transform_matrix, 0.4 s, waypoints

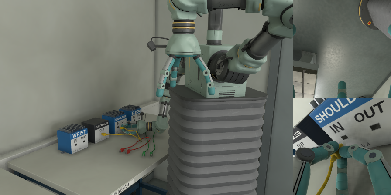R 356 -546 47, 94 -32 -10, -21 -35 -91, 5, tips 0 -15 149, 2 2 143, -12 7 147. L 299 412 484, 0 0 -100, 0 -100 0, 142, tips 0 82 147, 71 -41 147, -71 -41 147. Base. Camera 537 1131 627, -19 -96 -22, -98 19 1
right matrix: -0.257 -0.214 0.942 0.356 -0.880 -0.351 -0.320 -0.546 0.400 -0.912 -0.097 0.047; gripper: 0.005; thumb: 0.000 -0.015 0.149; index: 0.002 0.002 0.143; middle: -0.012 0.007 0.147
left matrix: 1.000 0.001 -0.002 0.299 0.001 -1.000 -0.001 0.412 -0.002 0.001 -1.000 0.484; gripper: 0.142; thumb: 0.000 0.082 0.147; index: 0.071 -0.041 0.147; middle: -0.071 -0.041 0.147
base: 0.000 0.000 0.000

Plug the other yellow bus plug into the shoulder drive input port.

right matrix: -0.242 -0.206 0.948 0.364 -0.859 -0.408 -0.308 -0.554 0.450 -0.890 -0.079 0.047; gripper: 0.000; thumb: 0.000 -0.006 0.144; index: -0.008 -0.003 0.136; middle: 0.001 -0.002 0.139
left matrix: 1.000 0.001 -0.001 0.299 0.001 -1.000 -0.001 0.412 -0.001 0.001 -1.000 0.484
